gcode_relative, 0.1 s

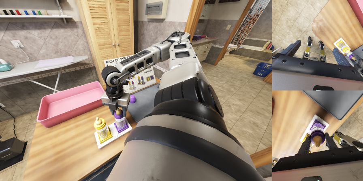R 282 -288 136, 0 0 -100, -96 -28 0, 49. L 401 43 305, 0 0 -100, 0 -100 0, 110. Base. Head -63 39. Camera 79 -77 505, 36 -70 -62, -89 -45 0

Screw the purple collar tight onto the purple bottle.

T1 G91 G1 X0.4 Y-0.4 Z-0.3 A0.1 B0.0 C-11.8 S44.3
